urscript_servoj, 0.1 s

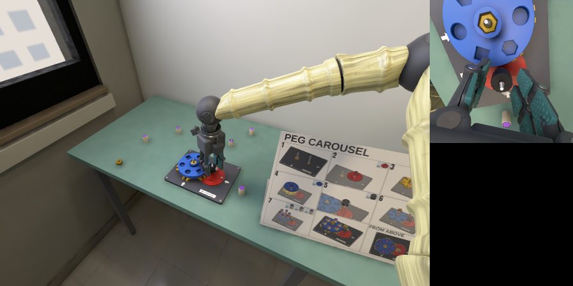R joints 114 29 62 114 104 68 -134, 643 -21 70, -1 -1 -100, 51 -86 0, 44. Torso joints 575. Base. Head -3 41. Camera 135 -5 612, 76 -4 -65, -5 -100 0
servoj([1.9881, 0.5077, 1.0741, 1.9852, 1.8162, 1.1855, -2.3443])
rq_move(156)
set_torso([0.575])
set_base([0.000, 0.000, 0.0000])
set_head([-0.0542, 0.7072])

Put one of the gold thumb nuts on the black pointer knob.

servoj([2.0137, 0.5127, 1.0934, 1.9831, 1.8490, 1.2112, -2.3557])
rq_move(142)
set_base([0.000, 0.000, -0.0003])
